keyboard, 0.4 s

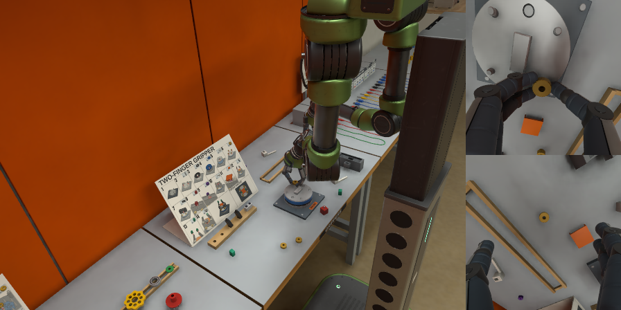R 290 947 1488, 0 100 0, 35 -1 -94, 126, tips 0 -75 145, 12 74 146, -12 74 146. L 173 1009 1250, 1 100 -2, -87 2 50, 16, tips 0 17 145, 12 -16 146, -12 -16 146. Base. Camera 1883, -6 56 83, 99 10 0

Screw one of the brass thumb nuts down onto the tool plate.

L> d1 w1 e32 x15
